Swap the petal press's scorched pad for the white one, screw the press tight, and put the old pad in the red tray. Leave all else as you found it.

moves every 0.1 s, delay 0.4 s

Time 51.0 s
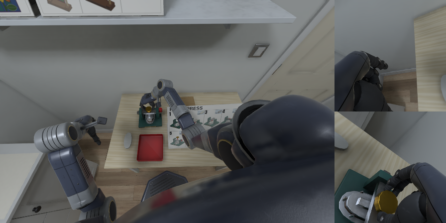C557 R467667364500600501400500496033t516523624i524571625m506571625r490542557l478541551e528624301 L417628306500600500545500411072t515512623i516394624m506457574r490460566l479461560e442633231 E473557

hold
R501500499500501499500t500528491i498486496m500486495
R501500499500503499500t500513497i499493499m500494498
R501500499500508500500t501500500i500501500m500500501
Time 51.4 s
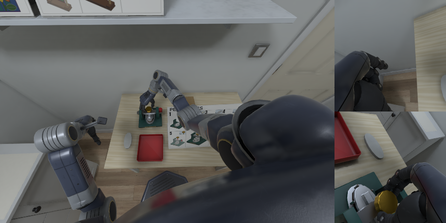C557 R468667364499600500417499444033t516523624i524571625m506571625r490542556l478541551e524613315 L417628306500600500545500411072t515512623i516394624m506457574r490460566l479461560e442633231 E473557

R501500499500516500500t501498500i500502500m500502500
R501500499500531499500t501497500i500503500m500503500
R501500499500546499500t501497500i500504500m500503499
R501500498500553500500t500493500i500507500m500507500r500498502l500499501
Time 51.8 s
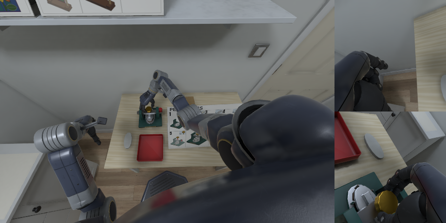C557 R467667364500600500416500445033t515523624i524571625m506571625r490542556l478541551e524613315 L417628306500600500545500411072t515512623i516394624m506457574r490460566l479461560e442633231 E473557

R500499498501554500500t500495500i500505500m500504500r500498506l501498505
R500499499501553500500i500502500r500500505l500499504
R499499499500552500500r500500503l501498504e497511465
R499499499500551500500r500500502l501499504e487506469
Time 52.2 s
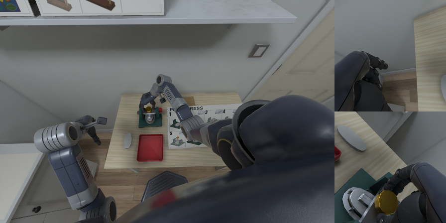C557 R468667364501600500401501487040t516519624i524575626m506574625r490542556l478541551e528623303 L417628306500600500545500411072t515512623i516394624m506457574r490460566l479461560e442633230 E473557

R499500500501551500500t499501500r500500502l501499504e480502475
R500500500501552499500r500500502l500501503e472497481
R500500499500553499500r500500502l500500501e466493489
R499500497500554499500r500500502l500500501
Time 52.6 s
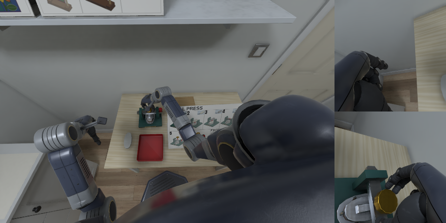C557 R468667364500600500422500563049t516515624i524579626m506579625r490541561l478540555e529630286 L417628306500600500545500411072t515512623i516394624m506457574r490460566l479461560e442633231 E473557

R499500498500554499500
R499499499500554499500
R499500499499554499500r500499501
R499499498499553499500
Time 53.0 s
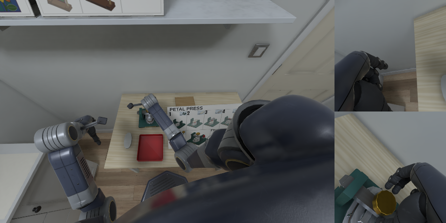C557 R468667365500600500489500599048t515515624i524579626m506579625r490541564l478539559e519630277 L417628306500600500545500411072t515512623i516394624m506457574r490460566l479461560e442633231 E473557

R500498498500552499500
R500497498500536499500
R500498498500515499500
R501499498
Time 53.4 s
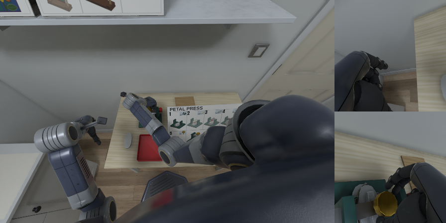C557 R468668365499600500565501576048t515516624i524579626m506579625r490541565l478539560e502621284 L417628306500600500545500411072t515512623i516394624m506457574r490460566l479461560e442633231 E473557

hold
Rt500502500i500498500m501498500
R501499500499499500500t500510500i500490500m501490500
R500500500499498500500t500512500i500488500m500488500
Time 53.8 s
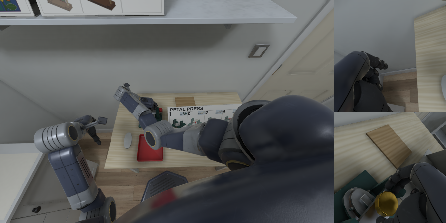C557 R468667364500600500594500533048t515516624i524579626m506579625r490540566l478539560e492609294 L417628306500600500545500411072t515512623i516394624m506457574r490460566l479461560e442633231 E473557

R500500500500495501500t500502500i500497500m500498500
R501500499500491501500t501508498i499499499m500499498r500500499l501500499
R501500499500476500500t502520495i498494498m500494497r500500497l501500497
R501500499500458500500t503530490i498487496m499487495
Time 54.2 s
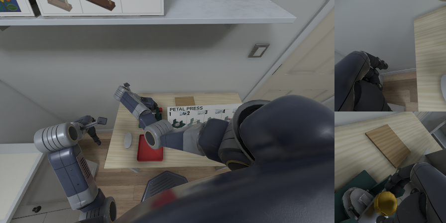C557 R468667364501600500594499533043t515518624i524576626m507576625r490540566l478539560e491608294 L417628306500600500545500411072t515512623i516394624m506457574r490460566l479461560e442633231 E473557

R502499499500448500500t502528491r500500497
R503499499501445500500t502530490i499484496m500485495r500500497l501501497
R502499500501445501500
R502499500500445501500t500529490r500500497
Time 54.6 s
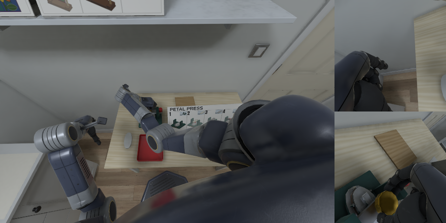C557 R467667364500600499586500551035t515522624i524572625m506572625r490540565l479539559e495613290 L417628306500600500545500411072t515512623i516394624m506457574r490460566l479461560e442633231 E473557

R502499500500446500500r500501497l500500498
R501499500501447500500e530508504
R501499500501448501500e528504515
R501499500500448501500i498486496r500501498l500501498e523500524
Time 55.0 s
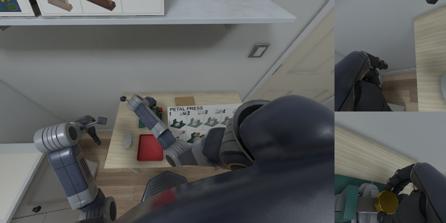C557 R467667364501600499524501597033t516523624i524571625m506571624r490540561l479540555e512627279 L417628306500600500545500411072t515512623i516394624m506457574r490460566l479461560e442633231 E473557

R501499500500447501500e517495531
R501499500500447501500
R501499500499447501500r500501499l500501499
R501499500499446501500
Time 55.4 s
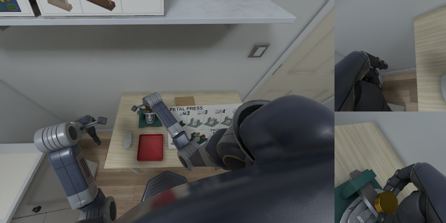C557 R467667364501600500447501585033t515523624i524571625m506571624r490541558l479540553e525631280 L417628306500600500545500411072t515512623i516394624m506457574r490460566l479461560e442633231 E473557

R500499500500446501500
R500499500500445501500
R501499500499455501500
R501499500499477500500
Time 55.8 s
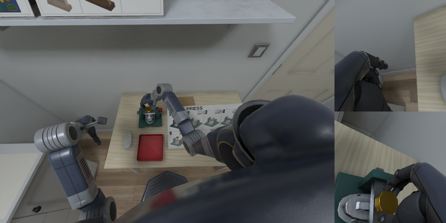C557 R467667364501600501402501522033t515523624i524570625m506571624r490542557l478541551e529627295 L417628306500600500545500411072t515512623i516394624m506457574r490460566l479461560e442633231 E473557

hold
hold
R500499499500501500500t501524493i498489498m499489497r500501500
R500500499500503500500t500509498i499496499m500495499
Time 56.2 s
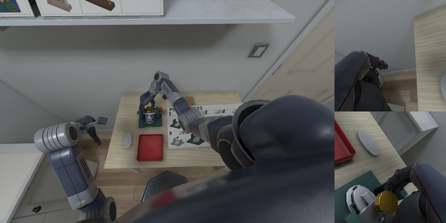C557 R467667364500600501414500448033t515523624i525570625m507571624r490542556l478541551e524614314 L417628306500600500545500411072t515512623i516394624m506457574r490460566l479461560e442633231 E473557

R500500500500508500500t500499500i500501500m500501500r500499500
R500500500500516500500t500498500i500502500m500502500r500499500
R500500499500532500500t500497500i500503500m500503500
R501500499500546500500t500496500i500504500m500504500
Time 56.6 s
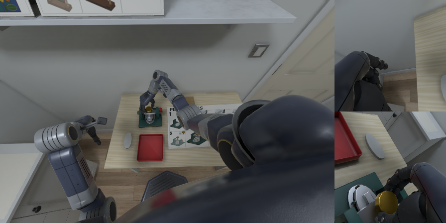C557 R468667364500600500417500444033t515523624i525571625m506571625r490542556l478541551e523613315 L417628306500600500545500411072t515512623i516394624m506457574r490460566l479461560e442633231 E473557

R501499498500553500500t501494500i500506500m500504500r500498502l501498502
R500499498500554500500t501496500i499504500m500503500r500499506l500498505
R500499498500553500500l500499504
R499499499501552500500r500500504l500499503e499511465
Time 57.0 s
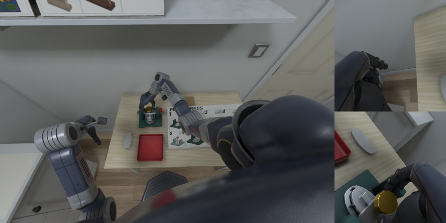C557 R467667364500600500405500469039t514520624i525573625m506574625r490542556l478541551e526619308 L417628306500600500545500411072t515512623i516394624m506457574r490460566l479461560e442633231 E473557

R499499499501551500500l500501503e489507469
R500500499500551500500r500500502e480502475
R500500499500552499500l500501503e471498481
R500500499500553499500r500500502e465493489
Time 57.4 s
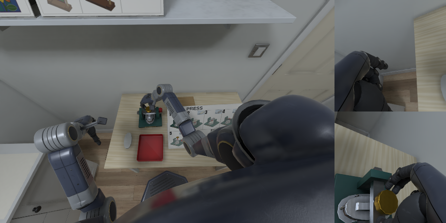C557 R468667364500600499411501546048t515515624i524578625m506578625r491540561l478539555e530629290 L417628306500600500545500411072t515512623i516394624m506457574r490460566l479461560e442633231 E473557

R499501498500554499500r500500502
R499500498500554499500l501499501
R500499499500554498500
R500499499500554499500
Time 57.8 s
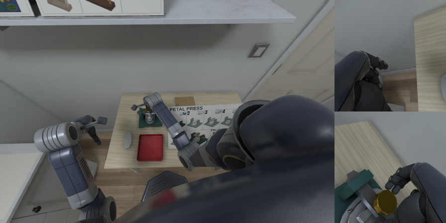C557 R468667365500600500469500595048t515515624i524578625m506578625r491540564l478540558e522631278 L417628306500600500545500411072t515512623i516394624m506457574r490460566l479461560e442633231 E473557

R499499498500554499500
R500499498499552499500
R500497498499536499500
R501497499500515499500
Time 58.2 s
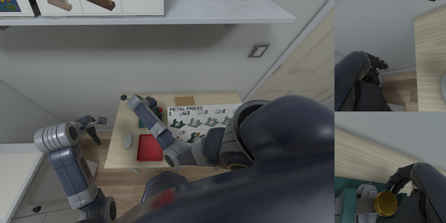C557 R468667365499600500548500588048t515515624i524578625m506578625r491540565l479539559e506624281 L417628306500600500545500411072t515512623i516394624m506457574r490460566l479461560e442633231 E473557

hold
hold
R501499498499499500500t500502500i500499500m500499500
R500500499499497500500t500510500i500490500m500490500
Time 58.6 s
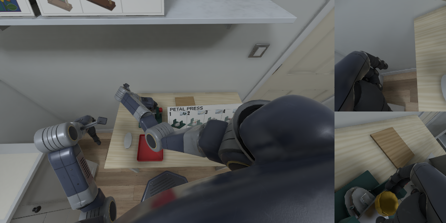C557 R468667364500600500593500536048t515515624i524578625m506578625r491540565l479539560e492609293 L417628306500600500545500411072t515512623i516394624m506457574r490460566l479461560e442633231 E473557

R500500500500494501500t500512500i500488500m500489500
R501500499500487501500t500511500i500489500m500490500
R501500499500470500500t500506499i500500499m500499499l500500499
R501500499500454500500t501518495i499496498m500495497r499500497l500500497
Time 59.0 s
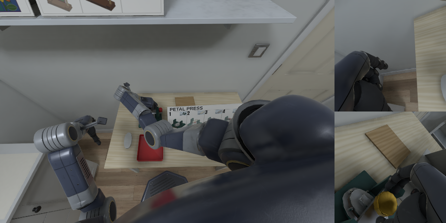C557 R468667364501600500594499533048t515515624i524578625m506578625r491540565l479539560e491608294 L417628306500600500545500411072t515512623i516394624m506457574r490460566l479461560e442633231 E473557

R501500498500447500500t503530491i498490497m499489495
R501500499501445500500t502529491i498488497
R501500500501445501500t501530490i498484496m500485495r500500497l501501498
R502499500500445501500m500484495l501501498
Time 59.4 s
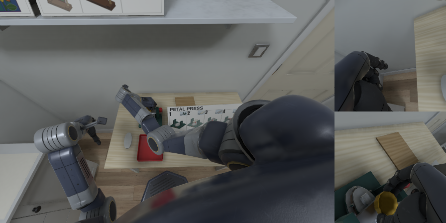C557 R468667364500600499584500555036t515520625i524571626m506571626r491540565l479539559e496615288 L417628306500600500545500411072t515512623i516394624m506457574r490460566l479461560e442633231 E473557

R501499500500446500500r500500497l501501498
R500499500501447500500m500485495r500501497l500500498e530507508
R500499500501447501500e529503519
R500499499500447501500r500501497l500500498e523499526
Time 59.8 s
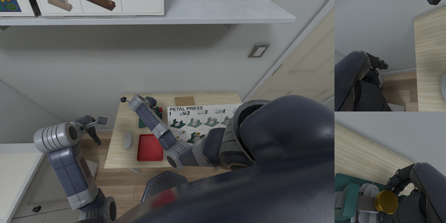C557 R467667364500600499518500598033t516523624i523572625m505571625r490540562l479540556e513628279 L417628306500600500545500411072t515512623i516394624m506457574r490460566l479461560e442633231 E473557

R501500499500447501500e514494532
R501500499500448501500
R501500499500447501500t501530490r500501499l500501499
R500500499499446501500
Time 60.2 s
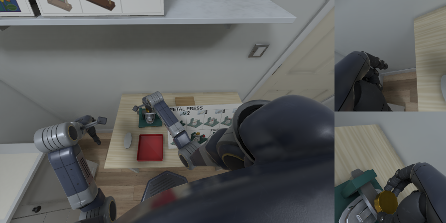C557 R467667364501600500442501582033t516523624i524571625m505571625r490541559l479540554e526631281 L417628306500600500545500411072t515512623i516394624m506457574r490460566l479461560e442633231 E473557

R500500499499445500500
R501500499500446500500t501530490r500501499l500501499
R501499499500462501500
R501499499500484501500
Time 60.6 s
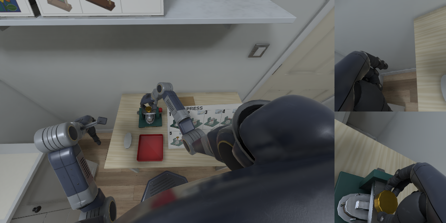C557 R467667364501600501401500516033t516523624i524571625m505571625r490541557l478541552e529627296 L417628306500600500545500411072t515512623i516394624m506457574r490460566l479461560e442633231 E473557

hold
hold
R501500499500501500500t500527492i498486497m500487496
R501500499500503500500t500512497i499494499m500494498
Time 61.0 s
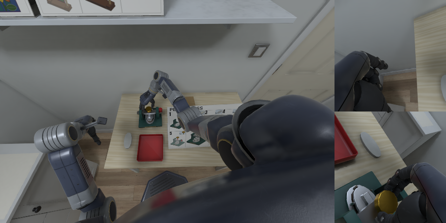C557 R468667364500600500416500446033t516523624i524571625m505571625r490543556l478542551e524614314 L417628306500600500545500411072t515512623i516394624m506457574r490460566l479461560e442633230 E473557

R501500499500508500500t501500500i500501500m500500499
R500500499500516500500t501498500i500502500m500501500
R500500499500532499500t501497500i500503500m500502500
R500500499500546499500t501497500i500503500m500503500
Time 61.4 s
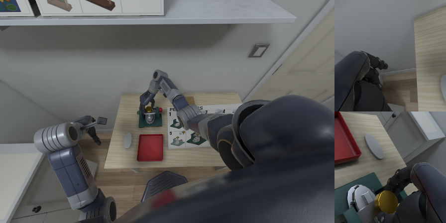C557 R468667364499600500417500444033t515523624i524571625m505571625r490543556l478542551e523613315 L417628306500600500545500411072t515512623i516394624m506457574r490460566l479461560e442633231 E473557

R501500498500553500500t500493500i500506500m500506500r500498502l500499501
R500499498501554500500t500495500m501505500r500498506l501498505
R500499499501553500500i500502500m501503500r500500505l501497505
R499499499501552500500r500499504l501498505e498511466
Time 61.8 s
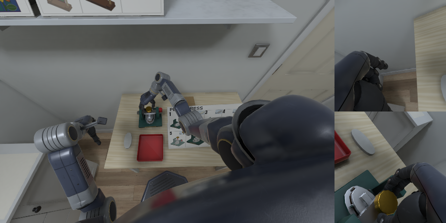C557 R468667364500600500405500469038t515520624i524574625m505573625r490543556l478542551e526619308 L417628306500600500545500411072t515512623i516394624m506457574r490460566l479461560e442633231 E473557

R499499499501551500500r500500502l500500503e488506470
R499499500501551500500r500500502l500500503e480502475
R500499500500552500500r500500502e471497481
R500500499500553499500r500500502e465493489
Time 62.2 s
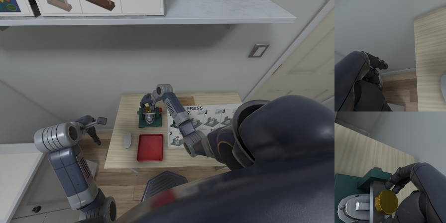C557 R468667364501600500411501546049t515515624i524579625m506579625r490541560l478540555e530629289 L417628306500600500545500411072t515512623i516394624m506457574r490460566l479461560e442633231 E473557

R499501498500554499500r500500502
R499500498500554499500r500500502l500500501
R499499499500554499500
R499499499500554499500
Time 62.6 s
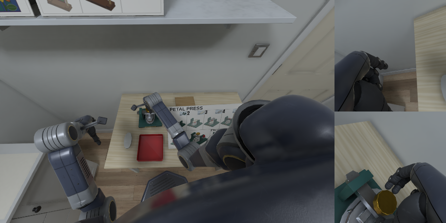C557 R468667365500600500470500595049t515515624i524579625m506579625r490541563l478539558e522631278 L417628306500600500545500411072t515512623i516394624m506457574r490460566l479461560e442633231 E473557

R499499498500553499500
R500498498499552499500
R500497498499536499500
R501497499500515499500
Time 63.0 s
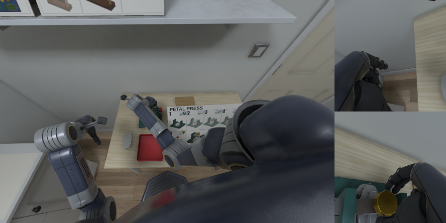C557 R468667365499600500548501588049t515515624i524578625m506579625r490541565l478539560e506624281 L417628306500600500545500411072t515512623i516394624m506457574r490460566l479461560e442633231 E473557

hold
hold
Rt500502500i500498500m500499500
R500500499500497500500t500510500i500490500m500490500
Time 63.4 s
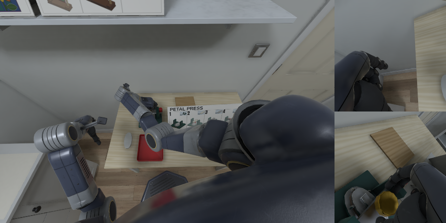C557 R468667364500600500593500536049t515515624i524578625m506579625r490541566l478539560e492609293 L417628306500600500545500411072t515512623i516394624m506457574r490460566l479461560e442633231 E473557

R500500500500493500500t500512500i500488500m500488500
R501500499500487500500t500511500i500490500m500489500
R502500499500471501500t500505499i499500499m500501499l501500499
R501500499499454501500t501518495i498495498m500496497r500500497l501500497
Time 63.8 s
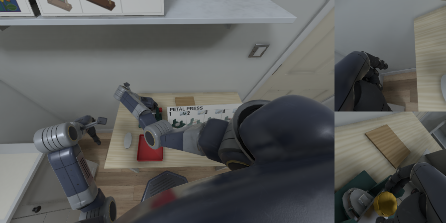C557 R468667364501600500594499533048t515515624i524578625m506579625r490541566l478539560e491608294 L417628306500600500545500411072t515512623i516394624m506457574r490460566l479461560e442633231 E473557

R501500498500446500500t502529490i498489496m499491495
R502499499501445500500t502528491i499487497m499489496
R502499500500445500500t501529491i499483496m500486496r499500497l501500498
R502499500500445500500i498483496m500485496l501500498
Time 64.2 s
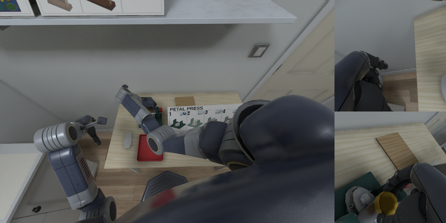C557 R468667364500600500584500555036t515520625i524570626m506571626r490541566l478539560e496615288 L417628306500600500545500411072t515512623i516394624m506457574r490460566l479461560e442633231 E473557

R502499500501446501500m500486496r500500497l500500498
R502499500501447501500r500501497l500500498e530507507
R501499500501448501500e528503519
R501499500500448501500t501530490r500501497l500501498e522498527
